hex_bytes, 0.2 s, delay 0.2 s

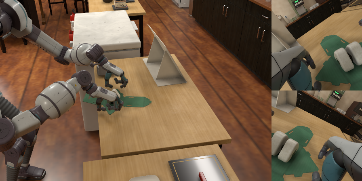R -160 899 1262, 5 100 7, 100 -4 -9, 27, tips 24 26 133, 25 91 135, 9 54 93. L -140 898 1506, 2 100 -8, -100 3 9, 27, tips 24 -25 133, 25 -90 135, 9 -55 93. Base. Camera 1674, -1 52 85, 100 3 0

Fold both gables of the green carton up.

7FA7FF82D800800800C658008008008008008008008008007FD7FC82D800800800C64800800800800800800800800800800800800
